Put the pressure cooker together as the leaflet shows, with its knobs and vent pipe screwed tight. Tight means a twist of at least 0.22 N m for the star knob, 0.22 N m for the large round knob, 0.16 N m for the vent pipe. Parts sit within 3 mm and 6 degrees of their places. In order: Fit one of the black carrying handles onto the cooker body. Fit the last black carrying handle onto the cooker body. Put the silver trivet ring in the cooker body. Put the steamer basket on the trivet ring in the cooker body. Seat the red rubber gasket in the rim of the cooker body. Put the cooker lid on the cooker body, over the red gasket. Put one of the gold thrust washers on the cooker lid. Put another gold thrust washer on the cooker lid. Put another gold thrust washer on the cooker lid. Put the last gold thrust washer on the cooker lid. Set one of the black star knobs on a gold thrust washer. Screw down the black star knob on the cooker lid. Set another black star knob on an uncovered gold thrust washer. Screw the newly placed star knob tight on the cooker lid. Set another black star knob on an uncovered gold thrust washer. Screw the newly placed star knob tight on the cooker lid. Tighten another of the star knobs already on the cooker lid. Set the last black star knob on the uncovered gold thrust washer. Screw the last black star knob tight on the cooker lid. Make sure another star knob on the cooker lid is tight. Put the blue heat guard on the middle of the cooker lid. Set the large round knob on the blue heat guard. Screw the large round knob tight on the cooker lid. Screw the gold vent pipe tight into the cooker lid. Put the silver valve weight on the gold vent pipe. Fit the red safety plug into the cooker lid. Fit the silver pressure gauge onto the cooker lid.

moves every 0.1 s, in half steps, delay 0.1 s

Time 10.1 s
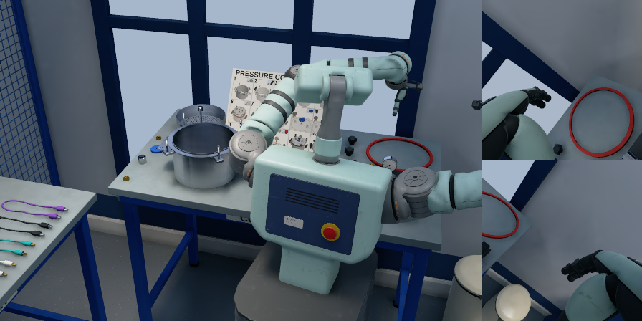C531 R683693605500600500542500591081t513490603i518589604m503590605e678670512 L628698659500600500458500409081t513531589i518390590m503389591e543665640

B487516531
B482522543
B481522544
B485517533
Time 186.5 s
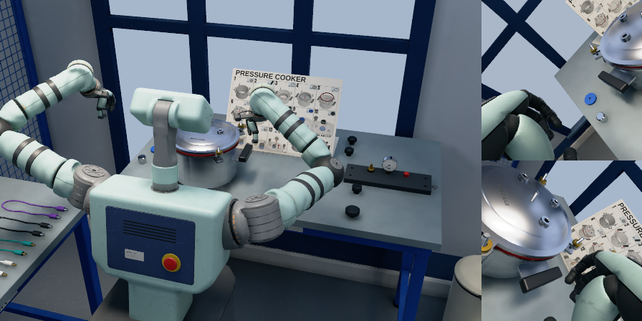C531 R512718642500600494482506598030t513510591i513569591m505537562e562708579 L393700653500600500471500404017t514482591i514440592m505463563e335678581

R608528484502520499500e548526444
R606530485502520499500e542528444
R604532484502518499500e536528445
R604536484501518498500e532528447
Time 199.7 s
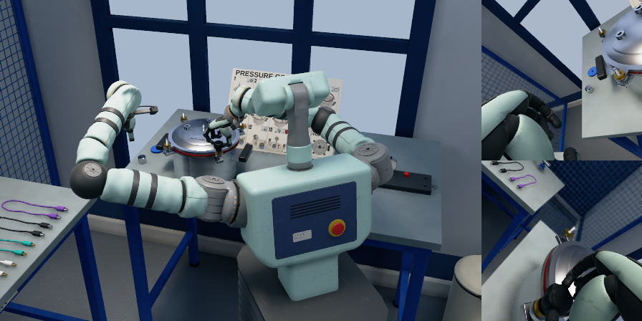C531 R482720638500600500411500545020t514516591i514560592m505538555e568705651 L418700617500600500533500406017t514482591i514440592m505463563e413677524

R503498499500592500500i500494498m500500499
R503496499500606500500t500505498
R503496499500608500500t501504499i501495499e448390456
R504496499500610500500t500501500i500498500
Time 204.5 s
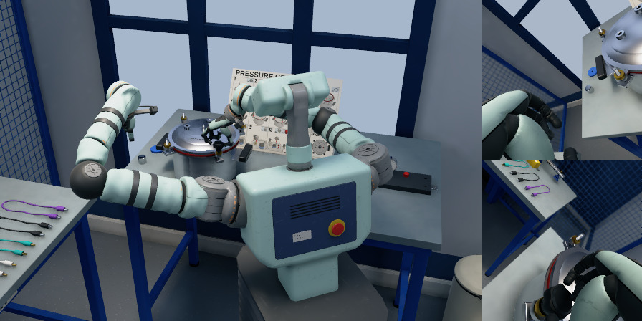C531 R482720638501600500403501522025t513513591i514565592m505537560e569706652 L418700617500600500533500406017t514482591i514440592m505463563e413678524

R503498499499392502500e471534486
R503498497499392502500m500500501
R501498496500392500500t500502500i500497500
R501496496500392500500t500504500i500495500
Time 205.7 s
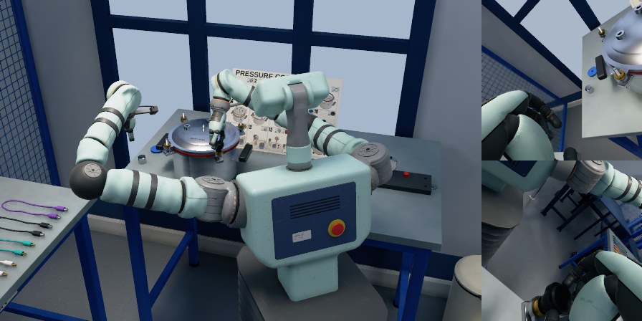C531 R482720638500600500464500407019t514516591i514560591m505537559e552705644 L418700617500600500533500406017t514482591i514440592m505463563e413678525

R503496497501570498500
R503496499500598500500m500500497
R503498499501608503500
R503498499501610503500e552516520
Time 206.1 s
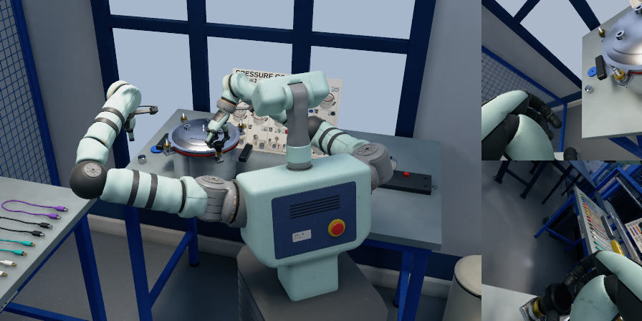C531 R482720638501600500420501440019t513517591i514559591m505537556e559711648 L418700617500600500533500406017t514482591i514440592m505463563e413677524

R503498499499608502500m500500498
R503498499499608502500
R503496499499608502500e512448508
R503496497499608502500t502508497m500501499
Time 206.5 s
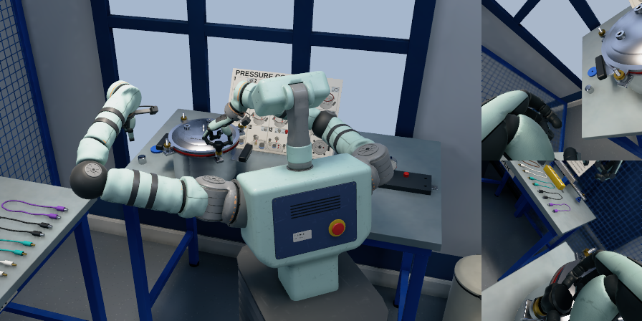C531 R482720638501600500402501518019t513517591i514559591m505537554e569709652 L418700617500600500533500406017t514482591i514440592m505463563e413677524

R503498497500610500500
R503496499500610500500
R503496499502608501500e445394457
R503496499503608499500t501504499i501495499
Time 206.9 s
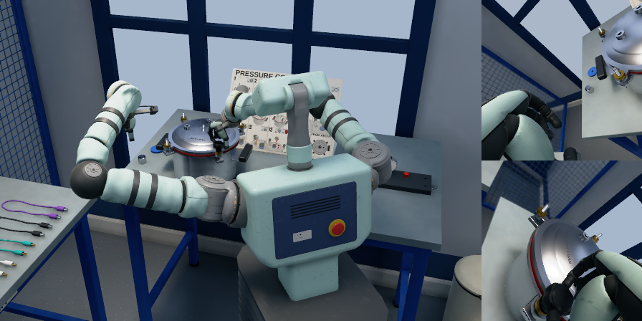C531 R482721638500600499439501579019t513517591i514560591m505538553e565689649 L418700617500600500533500406017t514482591i514440592m505463563e413677524

R503496499501610498500t499500500i500499500
R503496499502586501500t500499500i500501500
R503494499503542499500t500498500i500501500
R504496499501486498500t501497500i500502500e502518511
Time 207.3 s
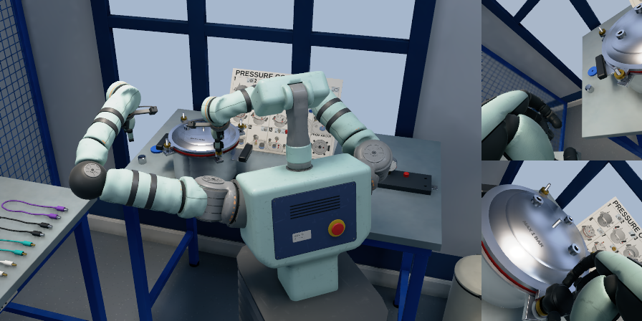C531 R482721638499600500512500599021t512516591i514561592m505538553e552669636 L417700617500600500533500406017t514482591i514440592m505463563e413677524

R504498499500432500500t500497500i500502500
R504498499499400502500
R504496499499392502500i500502500m500500501e559620567
R503496499502390501500t501500500m500499504
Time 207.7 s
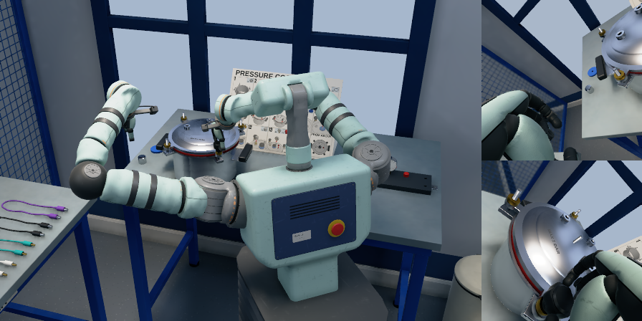C531 R482721638500600499460501592025t512513591i514564592m505538553e559679644 L418700617500600500533500406017t514482591i514440592m505463563e413678525

R501498498502390501500t501501500m500498506
R500498500500392500500m500499506
R502498501500392500500m500500505e512590502
R503498499499392502500
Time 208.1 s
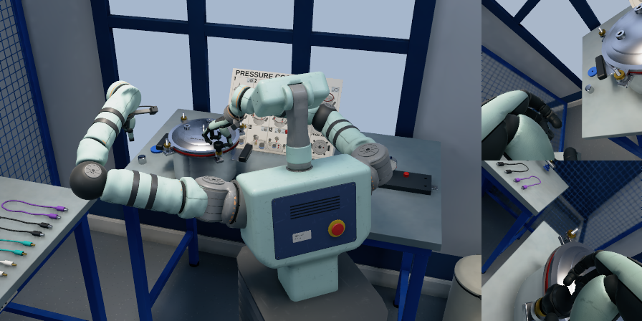C531 R482720638501600500405501532024t513514591i514565592m505536560e568703652 L418700617500600500533500406017t514482591i514440592m505463563e413678524

R503498499499392502500
R501498498500390500500m500500501e462524482
R501498496500390500500
R501498496500392500500t501505500i500495500
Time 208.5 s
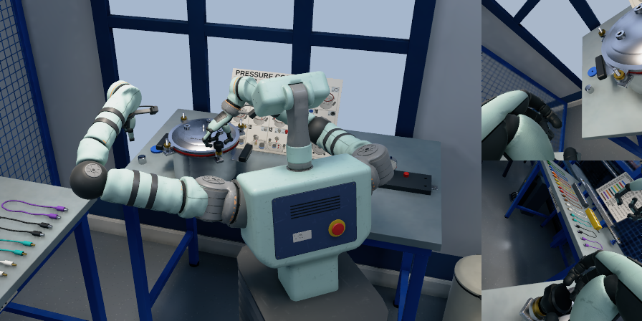C531 R482721638501600500413501451024t513514591i514565592m505536562e565713650 L418700617500600500533500406017t514482591i514440592m505463563e413678524

R503496497500392500500
R503496497500416500500t500499500i500495500
R503496497502462501500i501495500
R503496497503516499500t499501499i501498499
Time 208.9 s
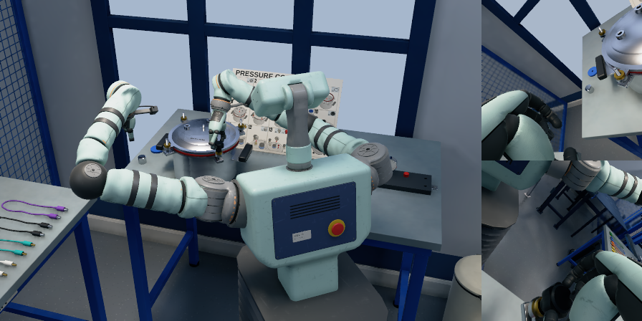C531 R482720638500600499462499407021t514515591i514560592m505536562e552706644 L418700617500600500533500406017t514482591i514440592m505463563e413678524

R504498499503568499500t500506498i501496498m500500498e538536520
R506498502502598501500t500510497i500495497m500500497
R504496501499608502500t501508498
R503496499499610502500t501508499i501492498m500500497e552512520
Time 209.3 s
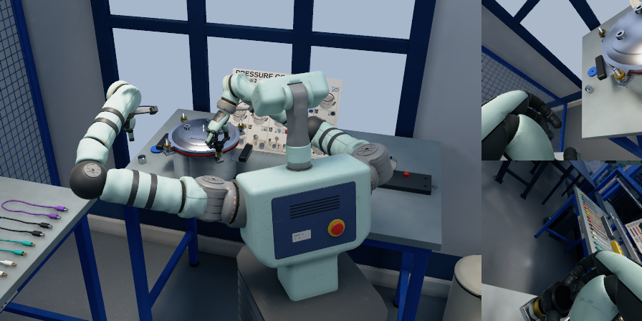C531 R482721638501600500421501439019t513517590i514560591m505536560e560711648 L418700617500600500533500406017t514482591i514440592m505463563e413678524

R503496499500610500500t501508498
R503496499500610500500m500500497e527468514
R503496499501608503500
R503496497501608503500
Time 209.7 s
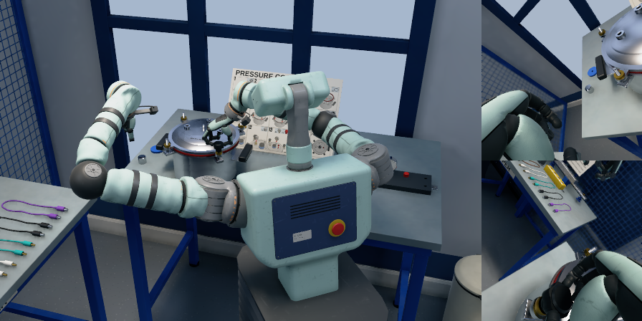C531 R482721639501600499402501518018t513517591i514560592m505536557e569709652 L418700617500600500533500406017t514482591i514440592m505463563e413678524

R503496497500610500500t502508498m500500498
R501496498500610500500e456402474
R503496497502610501500
R503496497503610499500t502504499i501496499
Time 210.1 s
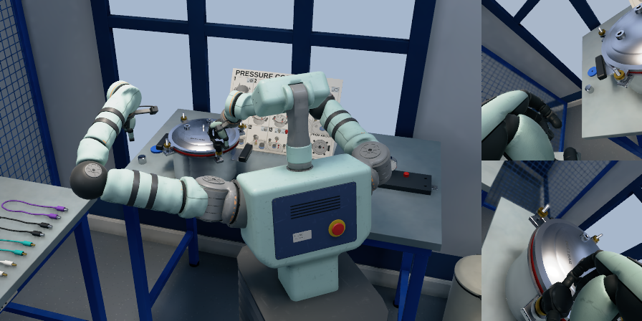C531 R482721638500600498447501585018t513517591i514560592m505536555e565690649 L418700617500600500533500406017t514482591i514440592m505463563e413678524

R503496499503610499500t499500500i500499500m500500501
R503494499502584501500t500499500i500501500
R503494499502542501500t500498500i500501500
Rt501497500i500502500
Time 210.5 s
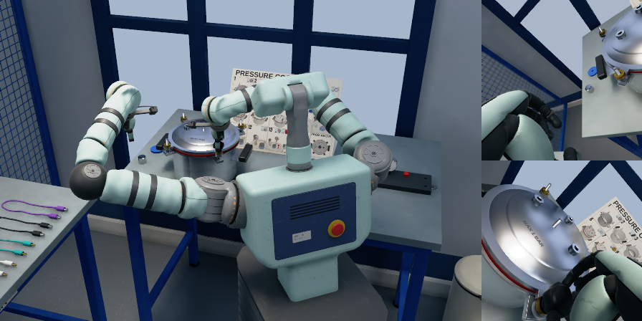C531 R482721638499600499512501599020t512516591i514562592m505536555e553669636 L417700616500600500533500406017t514482591i514440592m505463563e413678525

Rt500496500i500502500
hold
Rt500499500i499502500m500500502
Rt500501500m500500504
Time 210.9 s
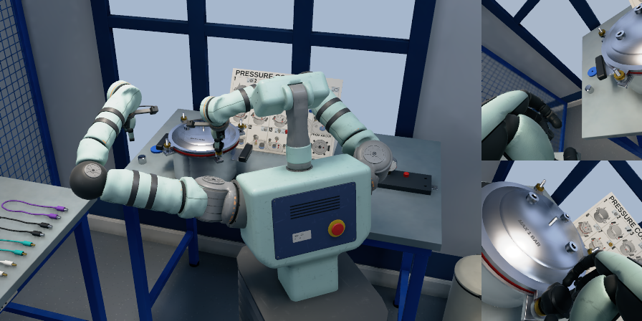C531 R483721639499600499514501599025t513513591i514564592m505536555e552667634 L418700617500600500533500406017t514482591i514440592m505463563e413678525

R505498498m500500505
Rm500500504
Rt501501500m500500503
hold
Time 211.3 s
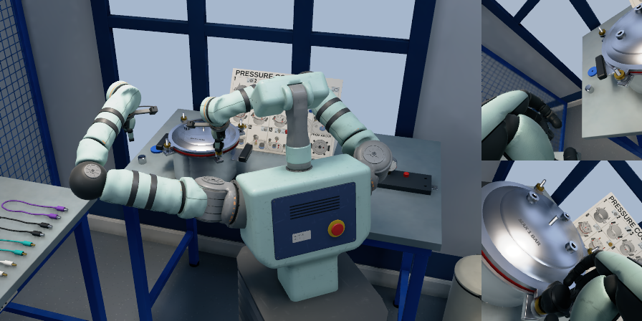C531 R483721638500600500514500599024t513514591i513565592m505536561e552667634 L418700617500600500533500406017t514482591i514440592m505463563e413678525

hold
R501498498500454500500e525546543
R501498498500408500500
R504498501500392500500
R504498501500390500500e557626560
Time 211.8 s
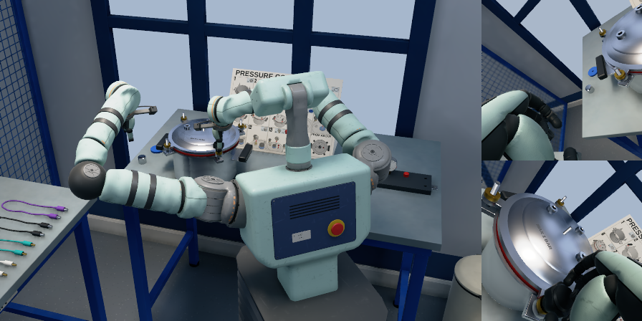C531 R482720638500600499480501598024t513514591i513565592m505536562e558676642 L417700617500600501533501406017t514482591i514440592m505463563e413677524

R502498501499392502500
R501498498499392502500
R501496498501390503500
R503498497499390502500e507582498
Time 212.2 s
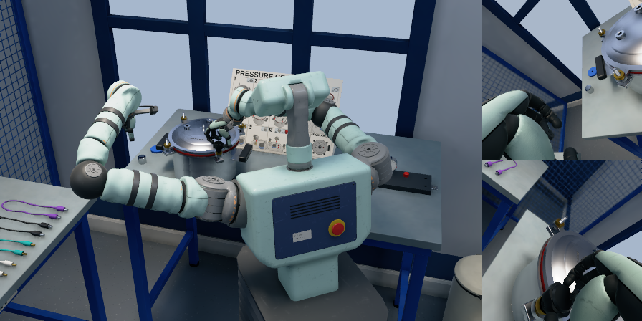C531 R482721638501600499414501551024t513514591i513565592m505536562e568700652 L418700617500600500533500406017t514482591i514440592m505463563e413678524

R504500499500392500500
R503500499500392500500e469538485
R501498498499392502500
R501498496499390502500t500502500i500497500
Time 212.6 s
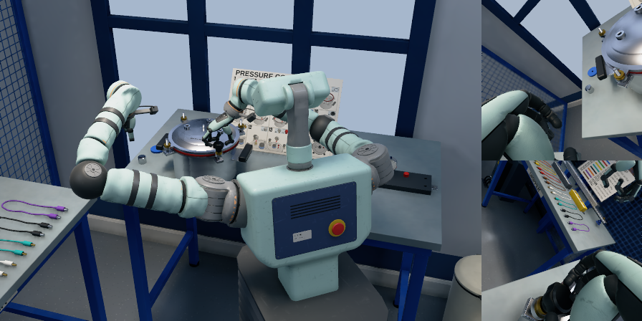C531 R482721638501600500404501471024t513514591i513565592m505536562e566713650 L418700617500600500533500406017t514482591i514440592m505463563e413677524

R503496497500392500500t501504500i501495500
R503496497502400501500i501494500
R503496497502438501500t500498500i501494500
R503496497502486501500t499500499i500498499
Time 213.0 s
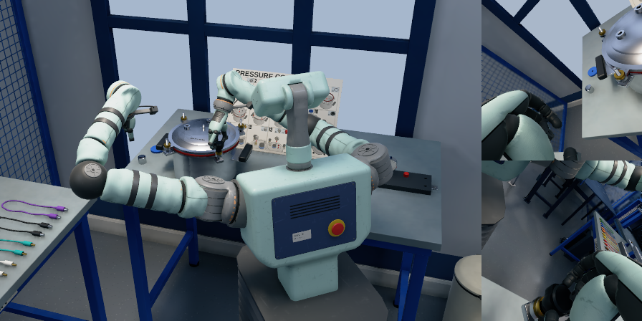C531 R482721638500600499455499411020t515516591i514561592m505536562e554707645 L418700617500600500533500406017t514482591i514440592m505463563e413678524

R504496499503542499500t498504498i500497498m500500499e524526510
R504498501501588498500t499509498i501495497m500500497
R504496499500606500500i501494497
R504496499500608500500t501508498i501492497m500500497e556520522
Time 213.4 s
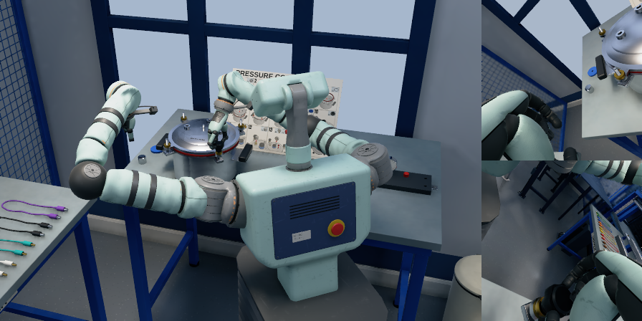C531 R482721638501600500434501425019t513516590i514559591m505536561e558711647 L418700617500600500533500406017t514482591i514440592m505463563e413678525

R503496499499610502500t502508498m500500497
R503496499501610503500
R504496499502608501500m500500497e519458511
R504496499500608500500
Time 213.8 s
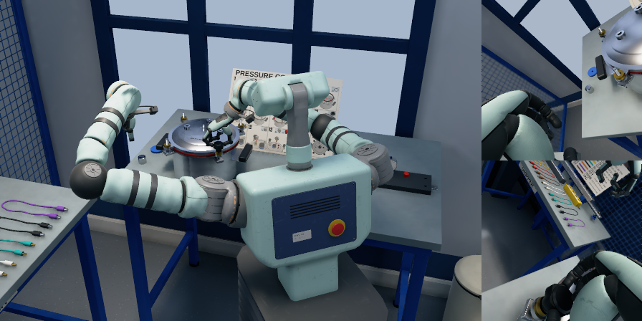C531 R482721638501600500400501498018t513517591i514560591m505536557e569710652 L418700617500600500533500406017t514482591i514440592m505463563e413677524

R504496499499608502500
R504496499500608500500m500501498
R505496498500610500500
R505496498503610499500t500505498i501493498
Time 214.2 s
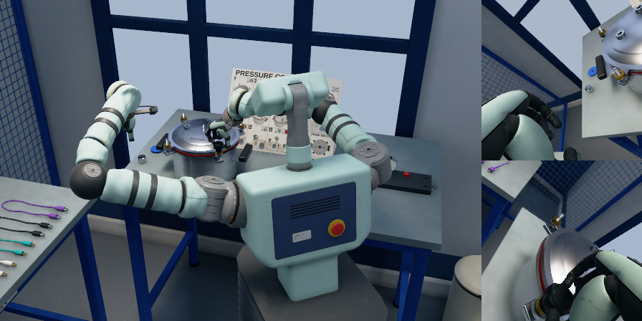C531 R482721638500600499430501572018t514517591i514560591m505537555e566692650 L418700617500600500533500406017t514482591i514440592m505463563e413678524

R505496498503608499500t500502500i500497500m500499501e433400432 Le499502502
R505496498503602499500t500499500i500501500
R504494499502564501500t500498500
R504494499502516501500t500497500i500502500
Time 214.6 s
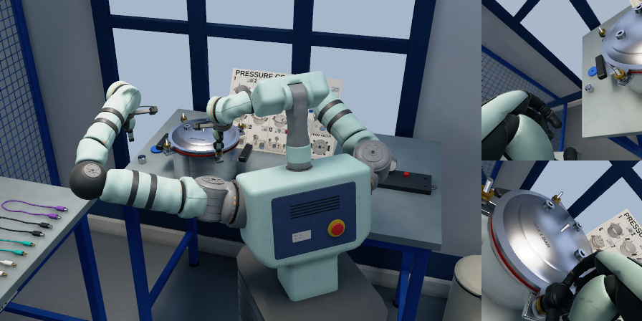C531 R482721638500600499504501600019t514517591i514561592m505536554e553670637 L417700617500600500533500406017t514482591i514440592m505463563e413678525

R506496500501458498500t500497500i500502500
R504498499500412500500e548584568
R502498501500394500500
R502498501500392500500
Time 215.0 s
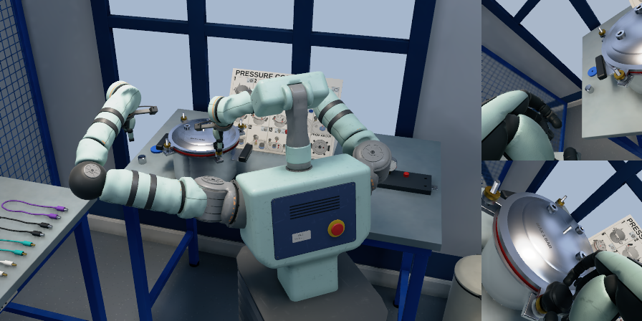C531 R483721638500600499479501598024t514514591i514564592m505536555e558676642 L418700617500600500533500406017t514482591i514440592m505463563e413678525

R501498498499392502500m500500502
R501496498499390502500t499500500m500500505e536616525
R503496499502390501500m500500505
R503500499499392502500i500501500m500500504
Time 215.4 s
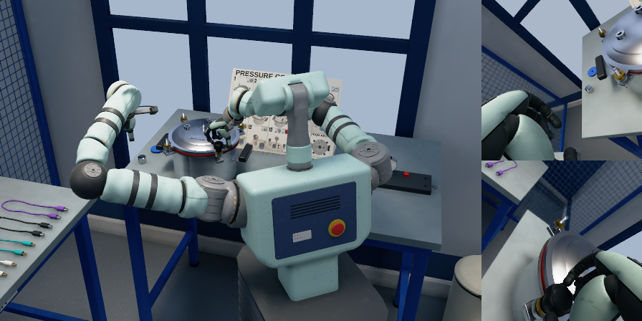C531 R482721638501600499414501551024t514514591i514564592m505536557e568700652 L418700617500600500533500406017t514482591i514440592m505463563e413678524

R503498499499392502500m500500503e487560489
R501498498500392500500
R501498496500390500500
R501498496500390500500t501503500i500497500m500501501e444492478
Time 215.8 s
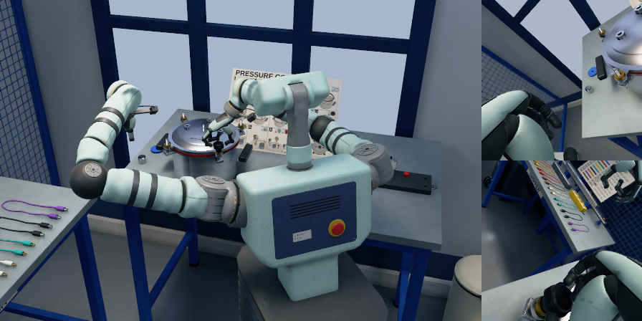C531 R482721638501600500404501471024t513514591i514565592m505536562e566712650 L418700617500600500533500406017t514482591i514440592m505463563e413677524

R503498497500392500500t501505500i500495500
R503498499500400500500i500495500
R503496499501438503500t499498500i500495500
R503496497502478501500t499499499i500498499
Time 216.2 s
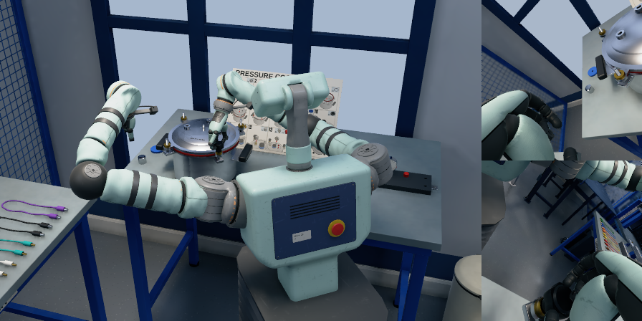C531 R482721638500600499455499411020t514516591i514561592m505537562e554707645 L418700617500600500533500406017t514482591i514440592m505463563e413678525

Rt499503499i501496498m500500498
Rt500508498i501494497m500500497
hold
Rt500509498i501492498m500500497
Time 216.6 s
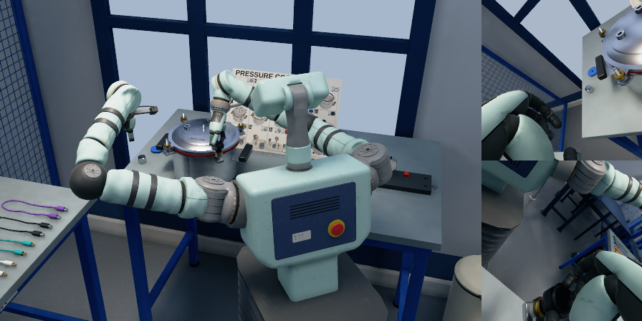C531 R482721638500600500464500407020t514516590i514560591m505537561e552706644 L418700617500600500533500406017t514482591i514440592m505463563e413678525

hold
R505496498m500500497
hold
hold
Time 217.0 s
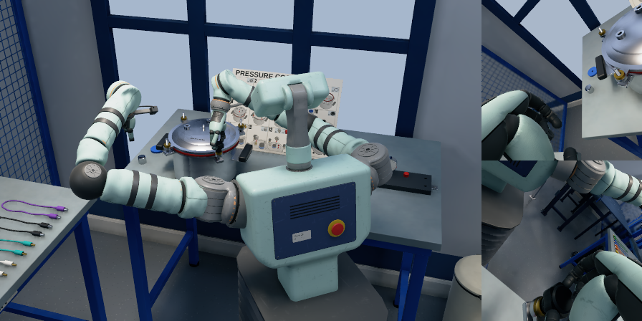C531 R482721638500600500464500407019t513517591i514560592m505537558e552706644 L418700617500600500533500406017t514482591i514440592m505463563e413678525

R503496499500546500500t501508498m500500498
R503496499500592500500e555544525
R504498499500608500500
R504496499500610500500m500500498e558522522
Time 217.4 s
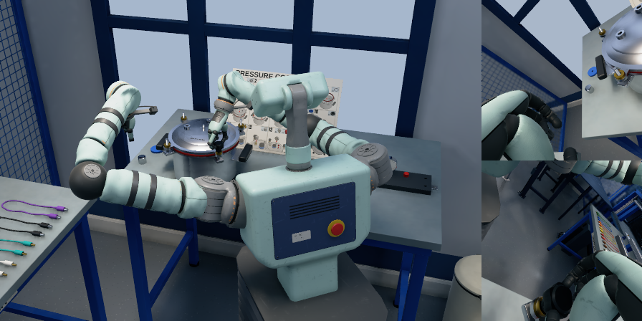C531 R482721638501600500434501424019t513517591i514560592m505537555e558710647 L418700617500600500533500406017t514482591i514440592m505463563e413678524

R504496501501610503500
R504498501501608503500
R504498499499608502500e520458509
R506496500499610502500
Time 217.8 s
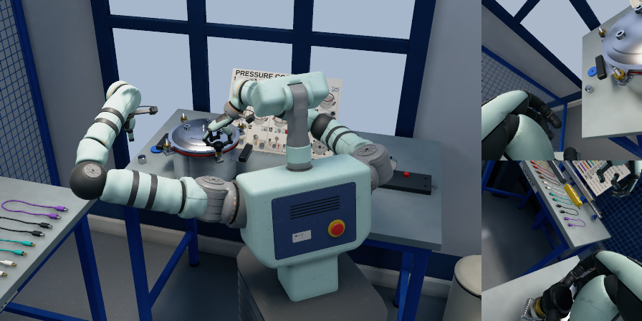C531 R482721638501600500400501497019t513517591i514560592m505537553e569709652 L418700617500600500533500406017t514482591i514440592m505463563e413678524

R506496500500608500500
R504496499500608500500e466406482
R506496500502610501500
R506496500502610501500t501505498i501493498m500501499
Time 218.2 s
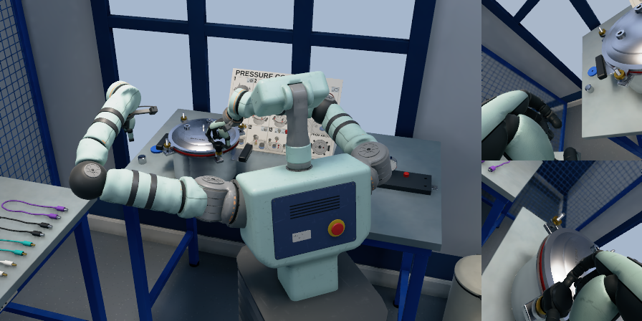C531 R482721638500600498430501572019t514517591i514560592m505537553e567692651 L417700617500600500533500406017t514482591i514440592m505463563e413678524

R506496500503610499500t500502499i500497499m500501500
R506496500503602499500t499500500i500501500m500499500
R506494500502564501500t499498500i500501500m500499501e460456452
R504494499502514501500t499497500i500502500
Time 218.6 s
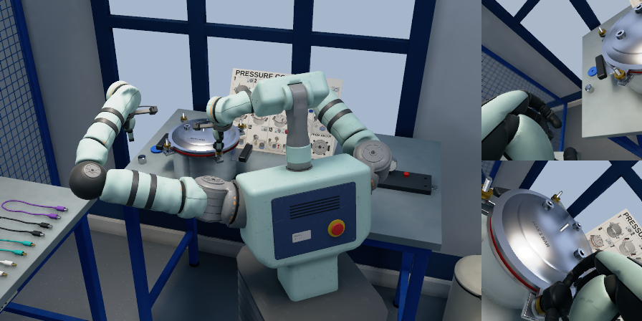C531 R483721638500600499504501600019t514517591i514561592m505538553e554669637 L417700617500600500533500406017t514482591i514440592m505463563e413678525

R504498501500456500500t500497500i500502500
R503498499500412500500t500497500i500503500e549580566
R503496499500394500500t500499500m500500502
R503496499500392500500m500500505
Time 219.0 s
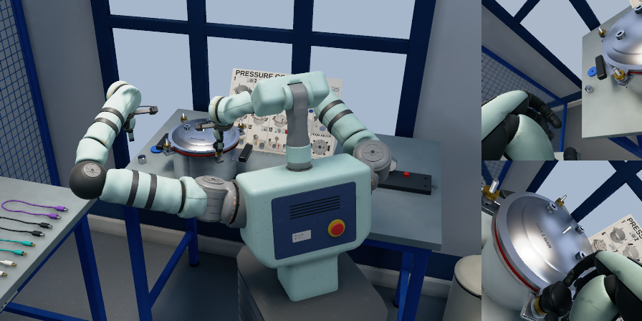C531 R483721638500600499479501598024t513514591i514564592m505537554e558676642 L418700617500600500533500406017t514482591i514440592m505463563e413677525

R501498498499392502500m500500505e549624542
R501498498499390502500m500500505
R502498501501390503500m500500504
R503496499499392502500e507578498
